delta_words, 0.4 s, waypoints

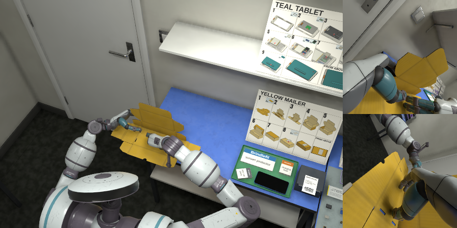R -157 1662 1100, 18 80 57, -93 -6 37, 69, tips 21 13 153, 29 103 155, 6 103 154. L -266 1618 1188, 90 16 -40, -41 3 -91, 45, tips 21 -25 153, 30 -90 155, 6 -91 155. Base. Camera 2487, -5 79 61, 100 6 0

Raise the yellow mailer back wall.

R right 1 down 8 away 2 tipaway 0 close 15t508504501i501499499m500500500 L left 4 down 2 near 9 tipaway 0 close 2t500500500i500503500m500501500 B500500500
